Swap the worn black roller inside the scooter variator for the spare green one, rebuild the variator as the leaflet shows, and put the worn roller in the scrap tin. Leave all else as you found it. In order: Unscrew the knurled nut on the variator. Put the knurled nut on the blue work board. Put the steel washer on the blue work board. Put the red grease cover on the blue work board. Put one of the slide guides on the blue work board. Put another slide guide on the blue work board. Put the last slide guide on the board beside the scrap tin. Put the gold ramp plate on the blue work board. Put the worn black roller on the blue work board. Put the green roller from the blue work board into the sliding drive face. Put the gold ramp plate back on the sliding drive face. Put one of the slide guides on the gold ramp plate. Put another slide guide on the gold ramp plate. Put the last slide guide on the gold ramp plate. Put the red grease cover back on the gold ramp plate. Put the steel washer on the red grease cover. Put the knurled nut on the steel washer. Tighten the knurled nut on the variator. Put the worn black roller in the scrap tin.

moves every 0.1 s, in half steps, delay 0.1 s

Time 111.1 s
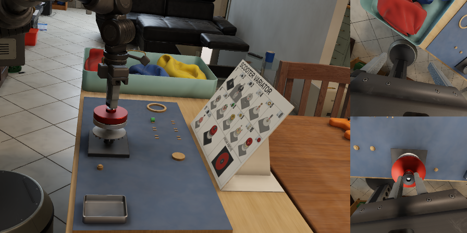C524 R469621532499600499549500413029e425532495 L421580659500600500552500415110e364495694

R498498502502426500500
R498498502502426502500
R500498500502426502500
R500500500502426502500
R498500500502426502500
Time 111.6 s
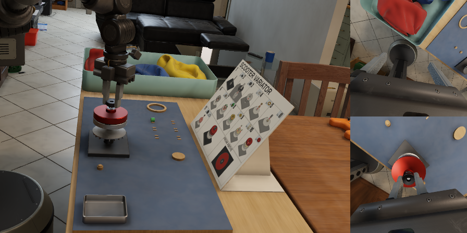C524 R469621532499600500594501465029e425531495 L421580659500600500552500415110e364495694

R498500500502426502500
R498500500502426502500
R498500500502424502500
R498500500502424502500
R498500500500432502500
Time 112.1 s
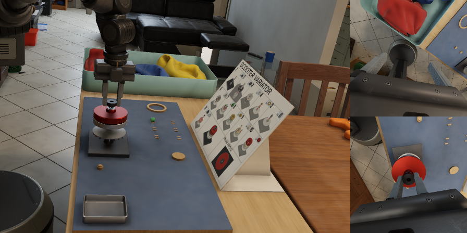C524 R469621532499600500594501534029e425529496 L421580659500600500552500415110e364495694

R498500500500460502500
hold
hold
R500500500500500500500
hold
R500498500
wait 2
R500496500
R500500500
hold
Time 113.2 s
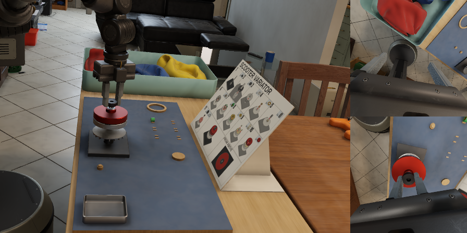C524 R469621532499600500583501556029e425529496 L421580659500600500552500415110e364495694

hold
hold
hold
hold
hold
hold
hold
hold
hold
hold
hold
hold
hold
hold
hold
R500500500500500500516
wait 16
R500500500500514500500
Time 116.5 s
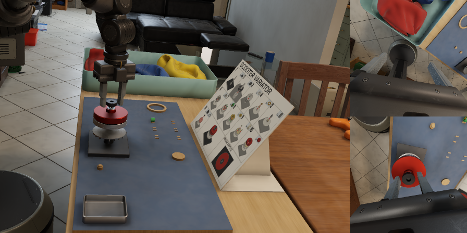C524 R469621532499600500583501556045e425529496 L421580659500600500552500415110e364495694

R500500500500538500500
R500500500500556500500
R498498502498562500500
R498498502498562500500
R500500500498562500500
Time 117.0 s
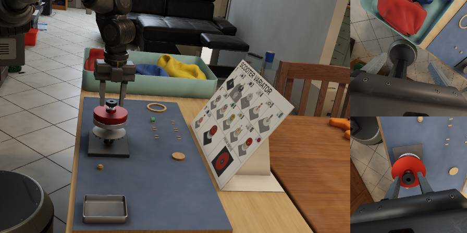C524 R469621532499600500597501523045e425529496 L421580659500600500552500415110e364495694

R500500500500562500500
R500500500500562498500
R500500500498562498500
R498500500498562500500
R498500500500562500500
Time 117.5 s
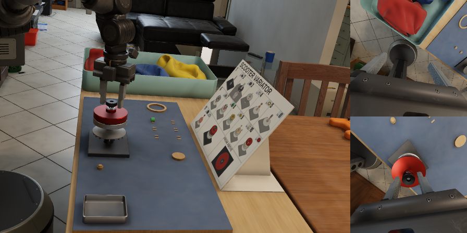C524 R469621532499600499594501465045e425531495 L421580659500600500552500415110e364495694

R500500500500560500500
R500500500498562500500
R500500500498562500500
R500500500500560500500
R500498500500562500500
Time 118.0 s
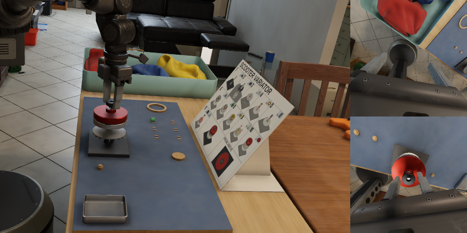C524 R469621532499600499559500419045e425532495 L421580659500600500552500415110e364495694

R498498500498562500500
R498500500498562500500
R500500502500560500500
R502498502500562498500
R500498500498562498500
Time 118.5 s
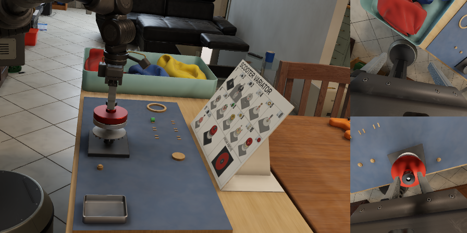C524 R469621532498600500505500400045e426533494 L421580659500600500552500415110e364495694

R500500500498562500500
R500500500500562500500
R500500500500562500500
R500500500498560500500
R500500500498562500500
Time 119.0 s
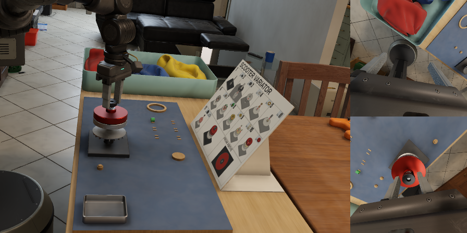C524 R469621532499600500449499414045e426534494 L421580659500600500552500415110e364495694

R500500500500562500500
R500500500500548500500
R498500500500522500500
hold
hold
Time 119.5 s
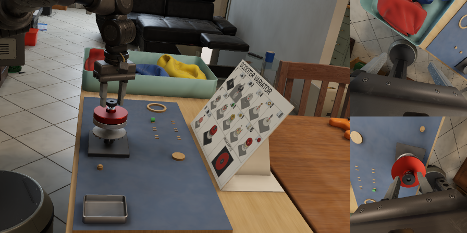C524 R469621532498600500417499444045e426535493 L421580659500600500552500415110e364495694

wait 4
R500498500500500500495
hold
hold
R500500500500500500495
hold
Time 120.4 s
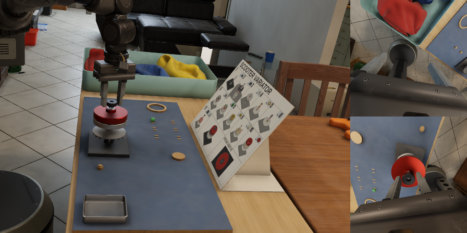C524 R469621532498600500417499444040e426535493 L421580659500600500552500415110e364495694

R500500500500500500495
hold
R498500502498500500495
hold
R498500502500500500495
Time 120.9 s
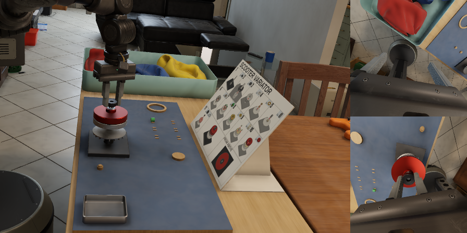C524 R469621532498600499417498444029e426535493 L421580659500600500552500415110e364495694

R500500500
hold
hold
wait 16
R500500500500482500500
R500500500500452500500
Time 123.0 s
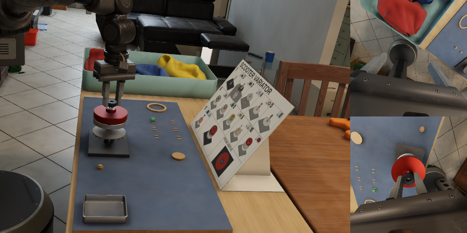C524 R469621532499600499417498444029e426535493 L421580659500600500552500415110e364495694

R500500500502428500500
R500500500502420502500
R500500500502420502500
R500500502502420500500
R500500502502422500500
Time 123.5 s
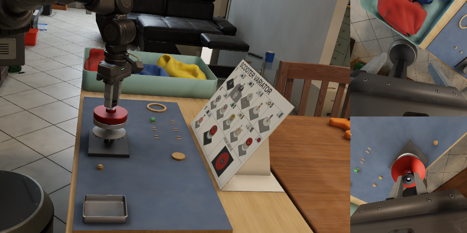C524 R469621532498600499465499406029e426534494 L421580659500600500552500415110e364495694

R500500502502420500500
R500500500502420500500
R500500500502420500500
R500500500502422500500
R500500500502420502500
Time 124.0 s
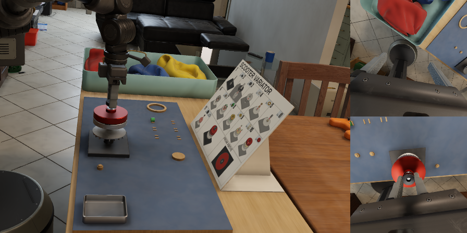C524 R469621532499600499537499407029e426532495 L421580659500600500552500415110e364495694

R500500500502420502500
R498500502502420502500
R498500502502420500500
R500500502502420500500
R500500500502420500500
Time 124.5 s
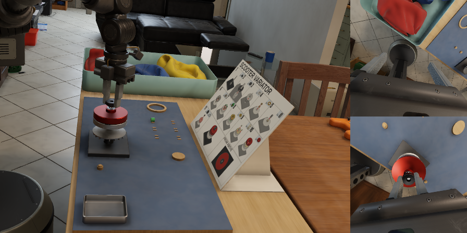C524 R469621532499600499591501458029e425531495 L421580659500600500552500415110e364495694

R500500500502420500500
R500500500500422500500
R498500500500420500500
R498500500502420502500
R500500502502438502500
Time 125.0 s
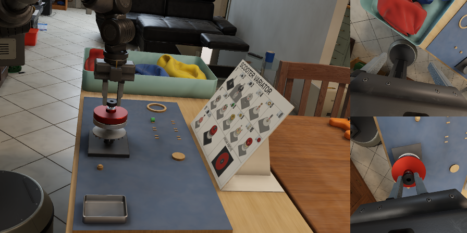C524 R469621532499600499595501530029e425530496 L421580659500600500552500415110e364495694

R500500500500470500500
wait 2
R500500500500500500500
hold
R500498500
hold
R500496500
hold
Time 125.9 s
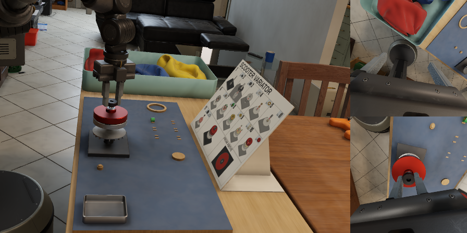C524 R469621532499600500583501556029e424529496 L421580659500600500552500415110e364495694

hold
R500496500
hold
R500496502
hold
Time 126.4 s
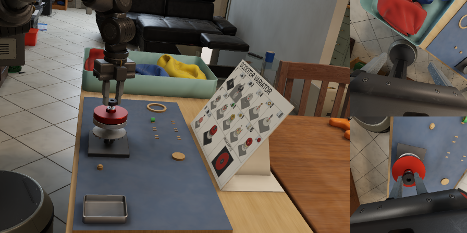C524 R469620532499600500583501556029e424529496 L421580659500600500552500415110e364495694

R498496500
hold
hold
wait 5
R500500500
R500502500
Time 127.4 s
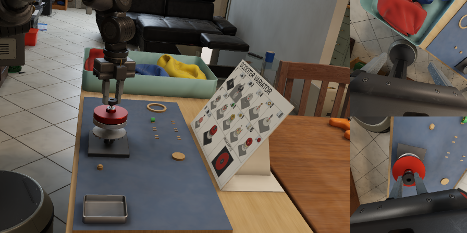C524 R469620532499600500583501556029e424528496 L421580659500600500552500415110e364495694

R500504500
R498504500
R498504502
hold
hold
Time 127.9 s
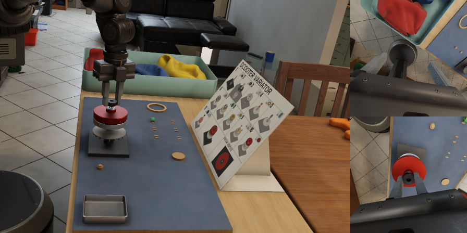C524 R469621532499600500583501556029e424529496 L421580659500600500552500415110e364495694

R500500500
hold
hold
R500500500500500500516
hold
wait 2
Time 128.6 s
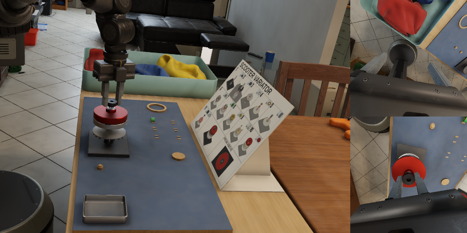C524 R469621532499600500583501556039e424529496 L421580659500600500552500415110e364495694

hold
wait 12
R500498500500514500500
R500500500500538500500
R500500500500556500500
R500500500498562500500
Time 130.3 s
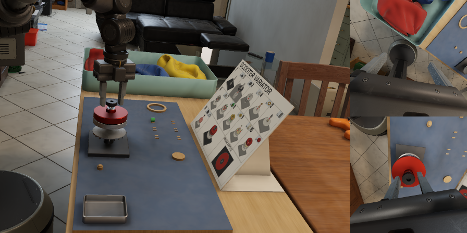C524 R469621532499600500590501545045e424529496 L421580659500600500552500415110e364495694

R498500500498562500500
R498500502498562500500
R500498502500562498500
R500498500500562498500
R500500498498562500500
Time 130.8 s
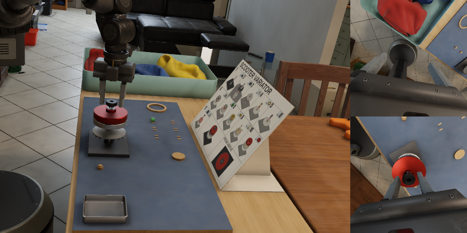C524 R469621532499600499599501488045e425530495 L421580659500600500552500415110e364495694

R500500498498560500500
R500500500500560500500
R498500502500562500500
R498500500500562500500
R500500500498562500500
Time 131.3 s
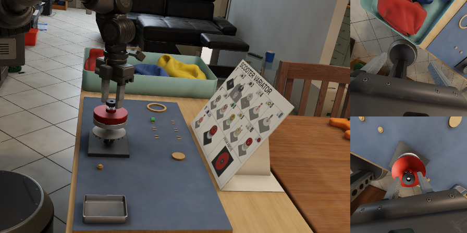C524 R469621532499600499576500435045e425532495 L421580659500600500552500415110e364495694

R500500500498562500500
R500500500498562500500
R500498500500562500500
R500498500500560498500
R500500500498562498500
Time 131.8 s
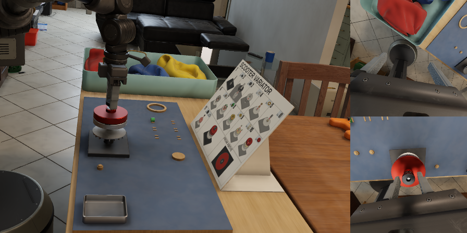C524 R469621532498600499528500404045e426533495 L421580659500600500552500415110e364495694

R500500502498562500500
R500500502500560500500
R500500500500562500500
R500500500500562500500
R500500500498562500500
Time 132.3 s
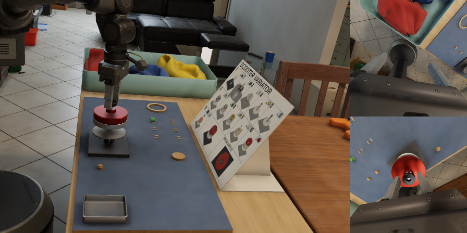C524 R469621532498600499471499404045e426534494 L421580659500600500552500415110e364495694

R500498500498562500500
R498498500500562500500
R498500500500560500500
R498500500498546500500
R500500502498522500500
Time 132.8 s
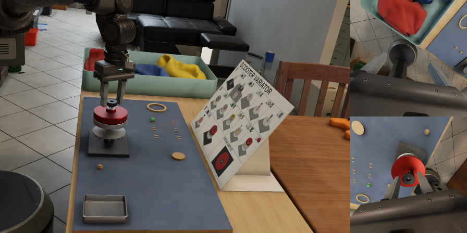C524 R469621532498600500423498436045e426535493 L421580659500600500552500415110e364495694

R500500502500506500500
hold
hold
hold
hold
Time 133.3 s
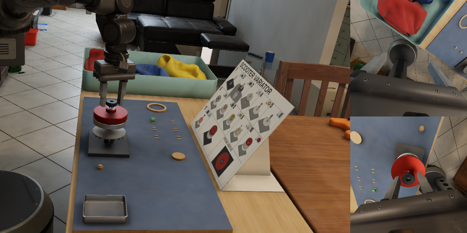C524 R469621532498600500417498444045e426536493 L421580659500600500552500415110e364495694

hold
R500498500500500500495
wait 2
R500500500500500500495
hold
R500500500500500500495
hold
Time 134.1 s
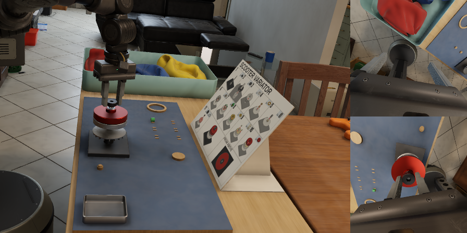C524 R469621532498600500417498444035e426536493 L421580659500600500552500415110e364495694

R498500502500500500495
hold
R500500502500500500495
hold
hold
hold
R500500500
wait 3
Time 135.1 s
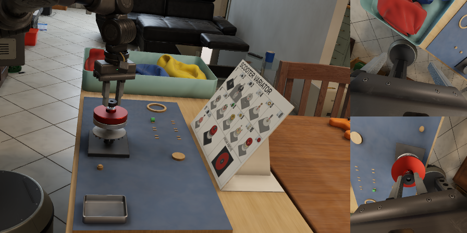C524 R469621532498600500417498444029e426536493 L421580659500600500552500415110e364495694

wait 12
R500500500500482500500
R500500500500450500500
R500500500500428500500
R498500502500430502500
R498500500500450502495
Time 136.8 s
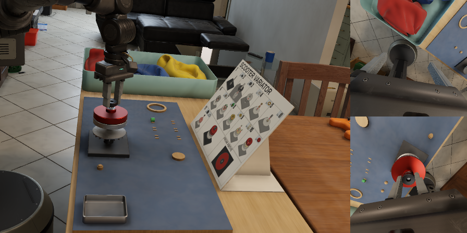C524 R469621532499600499442499418032e426535493 L421580659500600500552500415110e364495694

R500498500500464502500
R500498500500472500500
R500498500500474500500
R498498502500474500500
R500500502500472500505
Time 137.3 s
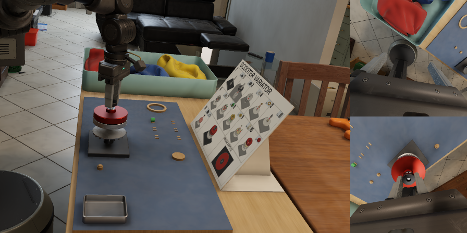C524 R469621532498600499470499405031e426534494 L421580659500600500552500415110e364495694

R500500500500472500505
R500500500500474500505
R500498500500462500505
R498498500500440502500
R498498500500424502500
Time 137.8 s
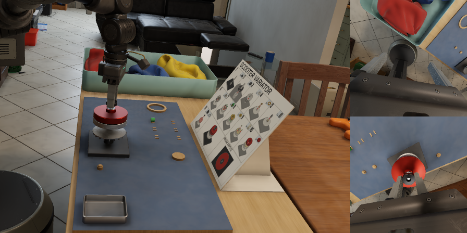C524 R469621532499600499501499400031e426534494 L421580659500600500552500415110e364495694

R500500500500526498505
hold
hold
hold
hold
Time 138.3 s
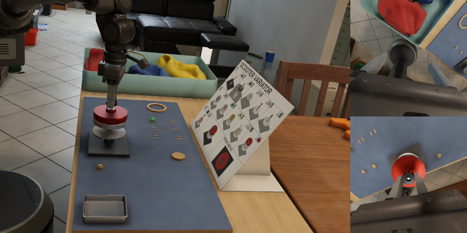C524 R469621532499600499496499400031e425534494 L421580659500600500552500415110e364495694

R500500500500500500515
R500500500500500500514
hold
hold
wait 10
R500500500500514500500
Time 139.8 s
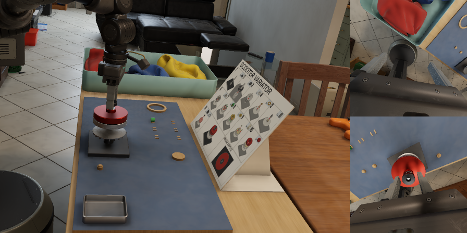C524 R469621532499600500496499400045e425534494 L421580659500600500552500415110e364495694

R500500502500538500500
R500498502498556500500
R500498500498562500500
R498500500500562500500
R498500500500562500500
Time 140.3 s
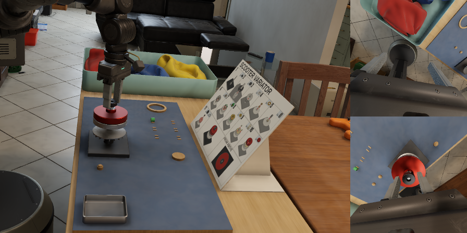C524 R469621532498600499456499410045e426534494 L421580659500600500552500415110e364495694

R500500500498562500500
R500500500498562500500
R500500500498562500500
R500500502500548498500
R500500502500522498500
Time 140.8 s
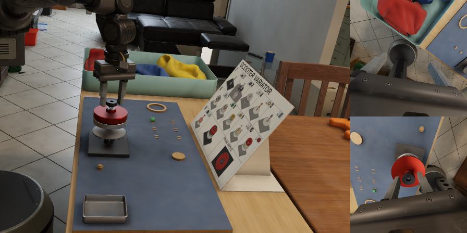C524 R469621532498600499414498449045e426536493 L421580659500600500552500415110e364495694

R500498500500504500500
R500498500
hold
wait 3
R500500500500500500495
hold
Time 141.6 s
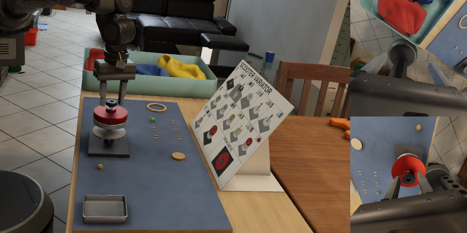C524 R469621532499600499412498453045e426536493 L421580659500600500552500415110e364495694

hold
R500500500500500500495
hold
R498500502500500500495
hold
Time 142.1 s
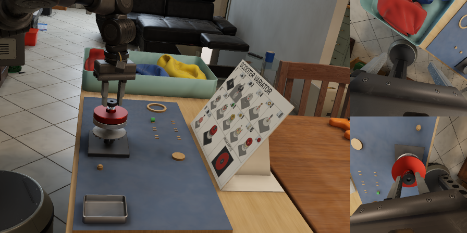C524 R469621532498600499412498453031e426536493 L421580659500600500552500415110e364495694

R500498502500500500495
hold
R500498502500500500495
hold
R500498500
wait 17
R500498500500494500500
R500498500500486500500
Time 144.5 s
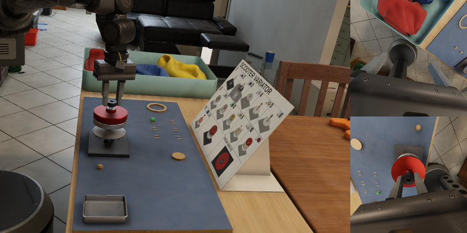C524 R469621532498600499412498453030e426536493 L421580659500600500552500415110e364495694

R500498500500480500500
R500498500500478500500
R500498500500480500500
R500498500500478500500
R500498500500478500500
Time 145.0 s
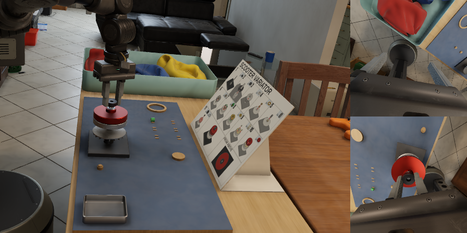C524 R469621532498600499421498439030e426536493 L421580659500600500552500415110e364495694

R500498500500478500500
R498500502500478500500
R498500502500478500500
R500500500502480500500
R500498500502480500500
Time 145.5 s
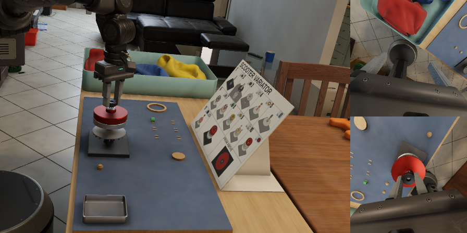C524 R469621532499600499435498424030e426535493 L421580659500600500552500415110e364495694

R498498500500478500500
R498500500500478500500
R500500500500480500500
R500500500500480500500
R500498500500478500500
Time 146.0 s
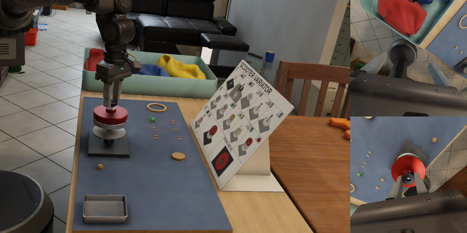C524 R469621532499600500451499413030e426535493 L421580659500600500552500415110e364495694

R500498500500478500500
R500500502500478500500
R500500502500478500500
R500500500500480500500
R500498500502480500500
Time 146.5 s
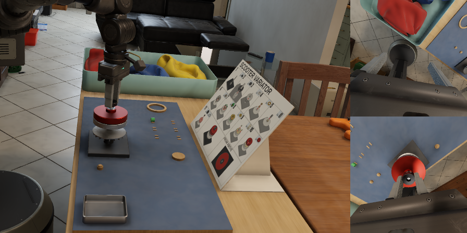C524 R469621532499600499470499405030e426535494 L421580659500600500552500415110e364495694

R498498500502478500500
R498500500500478500500
R500500500500484500500
R500498502500492500500
hold
